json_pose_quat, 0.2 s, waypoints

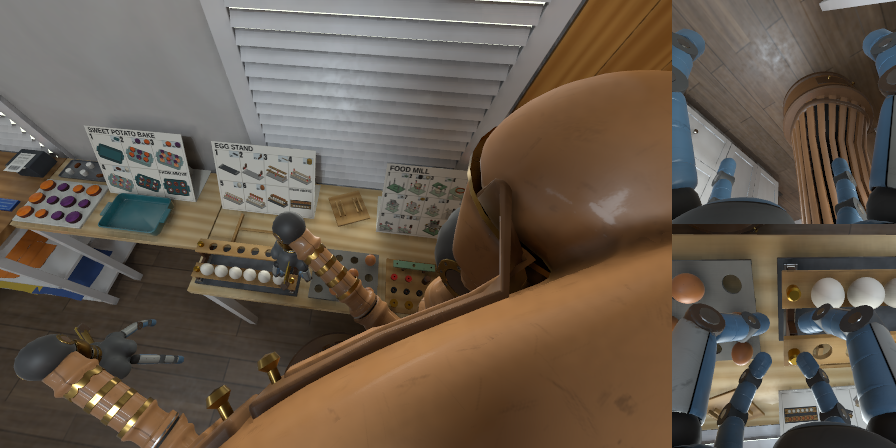R 436 -106 149, 8 4 -100, 100 6 8, 50, tips 0 -35 179, 35 -1 179, 0 35 179, -35 0 179. L 434 418 131, 0 0 -100, 86 -50 0, 195, tips 0 110 179, 110 0 179, 0 -110 179, -110 0 179. Base. Camera 89 -36 990, 42 -28 -86, -56 -83 0
{"right": {"position": [0.436, -0.106, 0.149], "rotation": [0.014, 0.684, 0.729, 0.040], "gripper": 0.050, "thumb": [0.000, -0.035, 0.179], "index": [0.035, -0.001, 0.179], "middle": [0.000, 0.035, 0.179], "ring": [-0.035, 0.000, 0.179]}, "left": {"position": [0.434, 0.418, 0.131], "rotation": [0.001, 0.867, 0.499, -0.002], "gripper": 0.195, "thumb": [0.000, 0.110, 0.179], "index": [0.110, 0.000, 0.179], "middle": [0.000, -0.110, 0.179], "ring": [-0.110, 0.000, 0.179]}, "base": [0.000, 0.000, 0.000]}

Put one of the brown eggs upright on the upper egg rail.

{"right": {"position": [0.423, -0.156, 0.129], "rotation": [0.017, 0.684, 0.729, 0.029], "thumb": [0.000, -0.034, 0.179]}, "left": {"rotation": [0.001, 0.867, 0.499, -0.001]}}
